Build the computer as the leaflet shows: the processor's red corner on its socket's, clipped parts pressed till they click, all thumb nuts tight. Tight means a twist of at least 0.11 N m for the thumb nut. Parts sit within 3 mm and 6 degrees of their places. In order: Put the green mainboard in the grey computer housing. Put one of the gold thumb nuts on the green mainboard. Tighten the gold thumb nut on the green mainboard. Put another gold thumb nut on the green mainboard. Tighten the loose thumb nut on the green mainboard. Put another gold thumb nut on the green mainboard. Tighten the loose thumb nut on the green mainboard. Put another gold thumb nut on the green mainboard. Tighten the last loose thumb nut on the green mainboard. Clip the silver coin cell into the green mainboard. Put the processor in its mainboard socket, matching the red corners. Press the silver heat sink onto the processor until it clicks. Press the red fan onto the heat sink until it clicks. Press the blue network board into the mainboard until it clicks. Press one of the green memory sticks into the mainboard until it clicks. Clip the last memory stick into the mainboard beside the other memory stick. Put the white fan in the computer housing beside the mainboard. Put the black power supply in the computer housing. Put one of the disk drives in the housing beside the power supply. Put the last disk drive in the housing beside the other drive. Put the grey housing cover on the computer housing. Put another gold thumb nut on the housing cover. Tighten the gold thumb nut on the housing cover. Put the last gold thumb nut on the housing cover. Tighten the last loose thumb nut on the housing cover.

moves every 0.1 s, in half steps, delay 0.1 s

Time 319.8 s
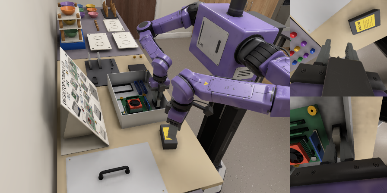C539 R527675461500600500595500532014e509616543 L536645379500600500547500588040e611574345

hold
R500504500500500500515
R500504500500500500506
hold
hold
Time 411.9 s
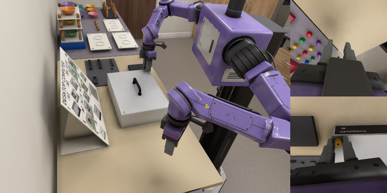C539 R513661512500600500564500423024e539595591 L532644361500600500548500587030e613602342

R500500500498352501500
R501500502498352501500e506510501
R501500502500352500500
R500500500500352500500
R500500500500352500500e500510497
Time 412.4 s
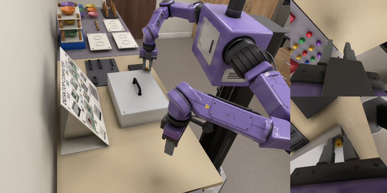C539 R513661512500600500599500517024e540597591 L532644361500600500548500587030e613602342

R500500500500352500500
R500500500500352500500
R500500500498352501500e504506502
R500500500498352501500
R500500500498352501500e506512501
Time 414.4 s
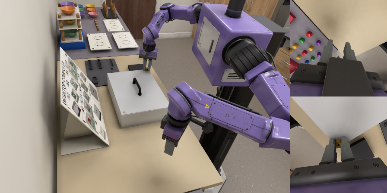C539 R513661512500600500401500513016e542602591 L532644361500600500548500587030e613602342

hold
R500500500500524500500
R500500500500570500500
R500500500500612500500e498492501
R500500500500636500500
R500500500500644500500e498494501
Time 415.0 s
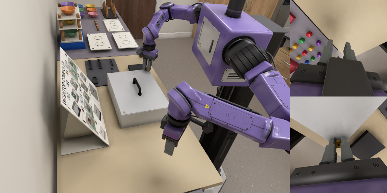C539 R513661512500600500418500558016e541601591 L532644361500600500548500587030e613602342

R500500500500648500500
R502500499500648500500e497494500
R502500499502648499500
R502498499502648499500e496496498
R502498499502648499500
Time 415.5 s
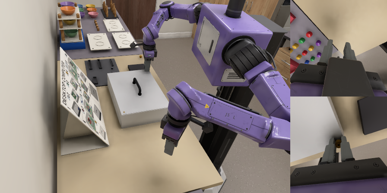C539 R513661512500600500509500600016e541599591 L532644361500600500548500587030e612602342

R502498499500648500500
R503498498500648500500e497492500
R502498496500648500500
R502498496500648500500
R502498496500648500500e497496500
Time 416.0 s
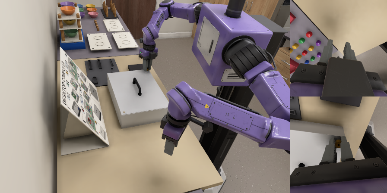C539 R513661513500600500590500543016e540597591 L531644361500600500548500587030e612602342

R500498497500648500500
R499498496500648500500
R499498496500648500500e496494498
R499498496500648500500
R499498496500648500500
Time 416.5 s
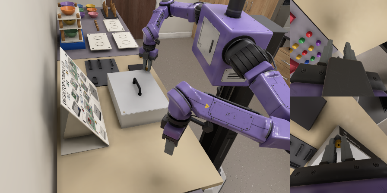C539 R513661513500600500583500444016e540596591 L532644361500600500549500587030e612602342

R498498497500648500500e497492500
R498498497500648500500
R498498497500648500500
R498498497500648500500e498492501
R498498497500648500500
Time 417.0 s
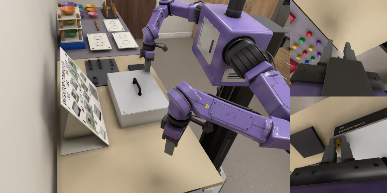C539 R514662512500600500493500400016e539593591 L532644361500600500548500587030e613602342

R497498500500648500500e499494498
R497498500501624502500
R497498500501580502500
hold
hold
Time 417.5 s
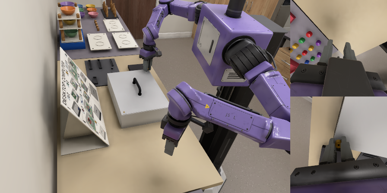C539 R514662512500600500427500431016e539592591 L532644361500600500548500587030e613602342

R497498500500502500500
hold
hold
R497498500500498500515
R497498500500498500508
hold
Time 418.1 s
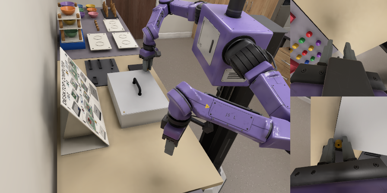C539 R513661512500600500425500433031e539592591 L532644361500600500548500587030e613602342

hold
R503500500500492500500
R503500500500454500500e503510500
R501500502500410500500
R500500500500374500500
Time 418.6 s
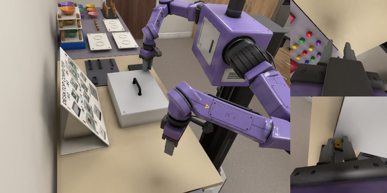C539 R513661512500600500440500420024e539593591 L532644361500600500548500587030e613602342

R500500500500358500500e502510499
R500500500500352500500
R500500500500352500500
R500500500500352500500e501506502
R500500500500352500500
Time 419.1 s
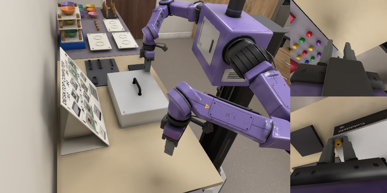C539 R513661512500600500537500407024e539594591 L532644361500600500548500587030e613602342

R500500500500352500500e504512502
R500500500500352500500
R500500500500352500500
R500500500500352500500e504510502
R500500500500352500500
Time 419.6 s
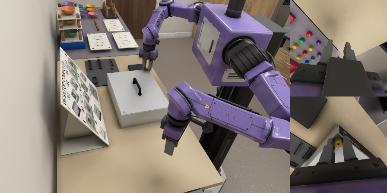C539 R513661512500600500599500485024e540596591 L532644361500600500548500587030e613602342

R500500500499352498500
R500500500500352500500e504510502
R500500500498352501500
R500500500498352501500
R500500500500352500500e504512502
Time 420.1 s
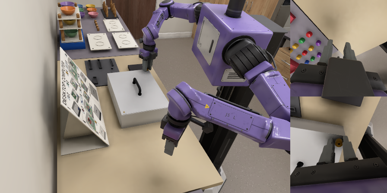C539 R513661512500600500563500578024e540598591 L532644361500600500548500587030e613602342

R500500500500352500500
R500500500500352500500
R500500500500352500500e504510502
R500500500500352500500
R501500502500352500500
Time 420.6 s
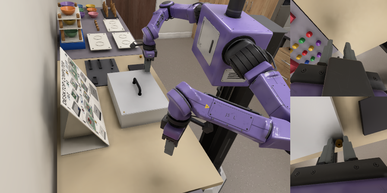C539 R513661512500600500464500593024e541600591 L532644361500600500548500587030e612602342

R500500500500352500500e505510504
R500500500499352498500
R500500500499360498500
R500500500499398498500
R500500500498444501500
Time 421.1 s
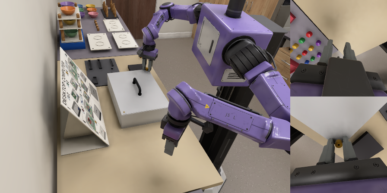C539 R513661512500600500402500522024e541601591 L532644361500600500548500587030e612602342

hold
hold
R500498500500500500500
R500500500500500500476
hold
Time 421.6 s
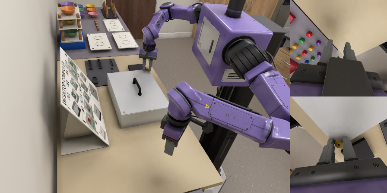C539 R513661512500600500401500513024e541601591 L532644361500600500548500587030e612602342

R500500500
hold
R500500500500508500500e502506499
R500500500500546500500e502506499
R500500500500592500500
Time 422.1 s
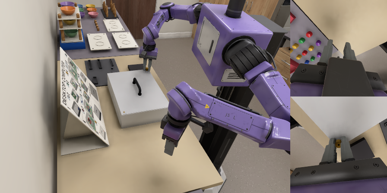C539 R513661512500600500402500519016e542601591 L532644361500600500548500587030e612602342

R500500500500626500500
R500500500500642500500e497492500
R501500502502646499500
R503500500502648499500
R502500499502648499500e497494502
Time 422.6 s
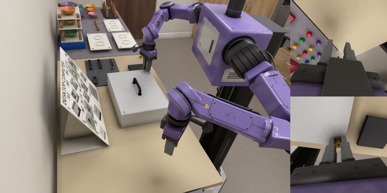C539 R513661512500600500458500591016e541599591 L531644361500600500548500587030e613602342

R502500499500648500500
R502500499500648500500
R502500499500648500500e497492500
R503500498500648500500
R503500498500648500500e498498497
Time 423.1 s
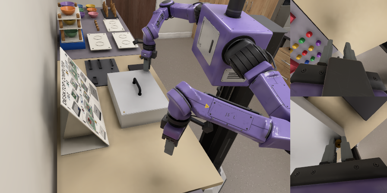C539 R513661513500600500557500582016e541598591 L532644361500600500549500587030e612602342

R502500496500648500500
R502500496499648498500
R502500496499648498500e497492500
R500500497499648498500
R499500496500648500500e497496500
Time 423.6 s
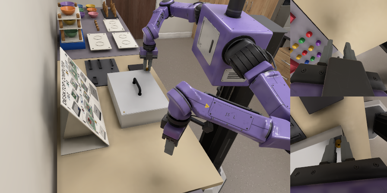C539 R513661513500600500600500492016e540596591 L532644361500600500549500587030e612602342

R499500496500648500500
R499500496500648500500e497496500
R499500496500648500500
R498500497500648500500e498494501
R498500497500648500500
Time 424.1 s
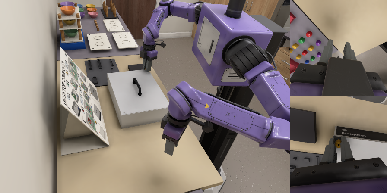C539 R514661512500600500543500410016e540595591 L532644361500600500548500587030e612602342

R498500497500648500500e497492500
R498498497500648500500
R496498498500648500500e499498498
R497498500500642500500
R497498500500602500500
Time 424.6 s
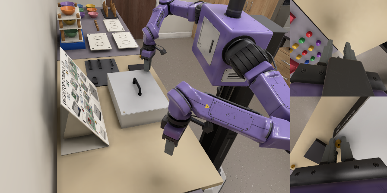C539 R514661512500600500445500417016e539593591 L532644361500600500548500587030e613602342

R497498500500558500500
hold
hold
hold
hold
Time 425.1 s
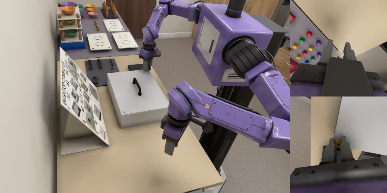C539 R514661512500600500425500434016e539593591 L532644361500600500548500587030e613602342

R497498500500498500515
R497498500500498500508
hold
R500500500
R501500502500476500500
R501500502500436500500
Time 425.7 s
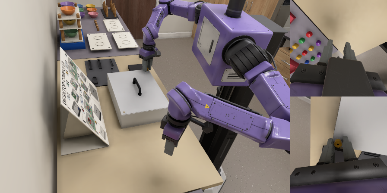C539 R513661512500600500426500433024e539593591 L532644361500600500548500587030e613602342

R500500500500398500500e501506502
R500500500500374500500
R500500500500366500500e502512499
R500500500500364500500
R502500499500364500500
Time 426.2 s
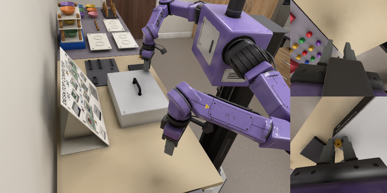C539 R513661512500600500490500400024e539594591 L532644361500600500548500587030e613602342

R500500500498362501500e504508502
R500500500498362501500
R500500500500362500500e504514502
R500500500500364500500
R500500500500364500500
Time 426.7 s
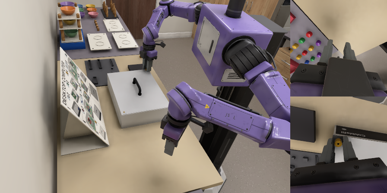C539 R513661512500600500576500436024e540596591 L532644361500600500548500587030e613602342

R500500500500364500500e502510499
R500500500498362501500
R501500502500362500500
R501500502498362501500e503508498
R500500500500364500500
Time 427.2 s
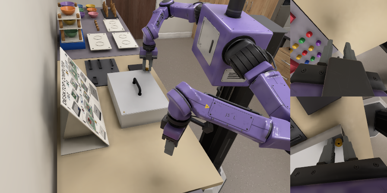C539 R513661512500600500597500526024e540597591 L532644361500600500548500587030e613602342

R500500500500364500500
R500500500500364500500e503510500
R500500500498362501500
R500500500498362501500
R500500500498364501500e504506502
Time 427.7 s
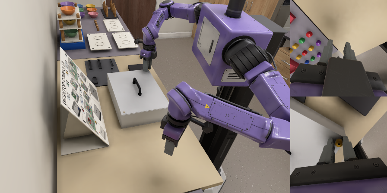C539 R513661512500600500533500594024e541598591 L532644361500600500548500587030e613602342

R500500500500364500500
R500500500500364500500e503510500
R500500500500386500500
R500500500500426500500
hold
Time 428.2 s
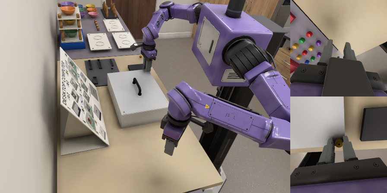C539 R513661512500600500446500584024e541600591 L532644361500600500548500587030e612602342

hold
hold
hold
R500500500500500500476
hold
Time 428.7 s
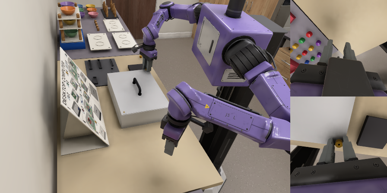C539 R513661512500600500439500579022e541600591 L532644361500600500548500587030e612602342

hold
hold
R502500499500526500500
R502500499500570500500e501500502
R502500499500612500500
R502500499500634500500
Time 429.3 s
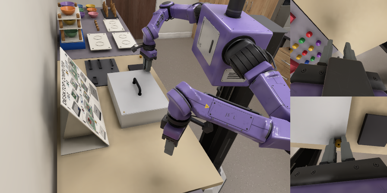C539 R513661512500600500456500590016e541600591 L532644361500600500549500587030e612602342

R502500499500644500500e498494501
R502500499500646500500
R502500499500648500500
R502500499500648500500e499496498
R500500497500648500500
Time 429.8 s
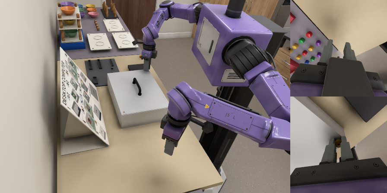C539 R513661512500600500552500585016e540598591 L532644361500600500548500587030e612602342

R500500497500648500500
R500500497500648500500e496494498
R500500497500648500500
R500500497500648500500
R500500497500648500500e497494500
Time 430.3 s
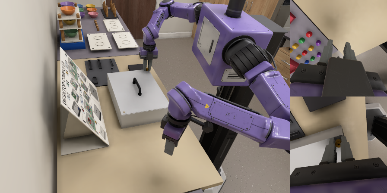C539 R513661512500600500600500499016e540596591 L532644361500600500548500587030e612602342

R500500497500646500500
R500500497500646500500
R499500498500648500500e498492501
R499500498500648500500
R499500498500648500500e499498498
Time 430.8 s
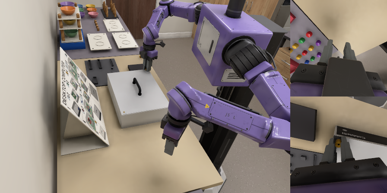C539 R513661512500600500551500414016e540594591 L532644361500600500548500587030e613602342

R499500498500648500500
R499500498500624500500
R499500498500580500500
R499500498500538500500
hold
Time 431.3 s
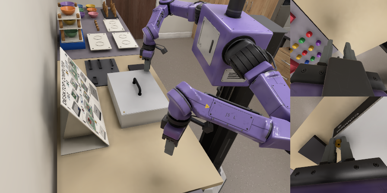C539 R513661512500600500471500404016e539593591 L532644361500600500548500587030e613602342

hold
hold
R499500498500502500515
R499500498500502500508
hold
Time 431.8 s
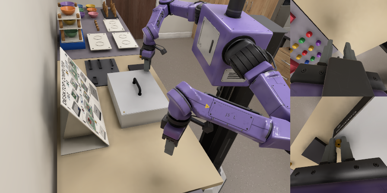C539 R513661512500600500468500405031e539593591 L532644361500600500548500587030e612602342

hold
hold
hold
R501478502
R505460504500498500500
R517454517500496500500
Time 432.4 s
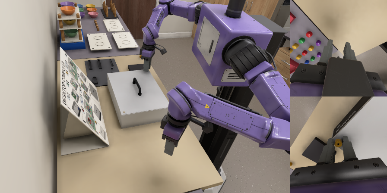C539 R513659512500600500468500405024e539592591 L532644361500600500548500587030e612602342

R530466535500494500512
R529482558500492500500
R519492578500490500500
R502498602500488500500
R489500621500486500500
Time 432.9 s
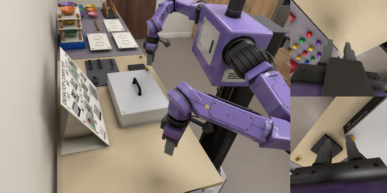C539 R518654524500600500473499404036e553588600 L532644361500600500549500587030e612602342

R481500635502482499500
R476500641502480499500
R474500645502480499500
R471502644500480500500e591484513
R471506644500480500500e575486508
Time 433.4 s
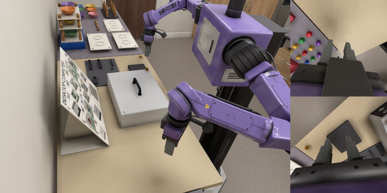C539 R513654549500600500485500401036e572586605 L532644361500600500548500587030e613602342

R473512643500480500500e557488503
R473524643503480500500e542494499
R474534638503482500500e526498498
R476554626503484500500e507502500
R479570607501486502500e493502500
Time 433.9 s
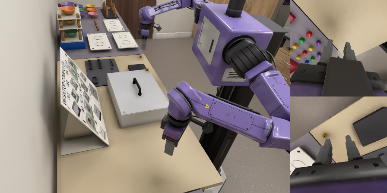C539 R507660580500600499499499400036e584584606 L532644361500600500548500587030e613602343

R485574575
R492566543
R496544518
hold
hold
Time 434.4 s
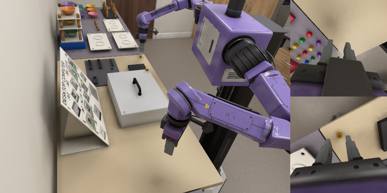C539 R505671590500600500503500400036e581584606 L532644361500600500548500587030e613602343

hold
hold
R500526497
R500548497
R499560496
R499554498
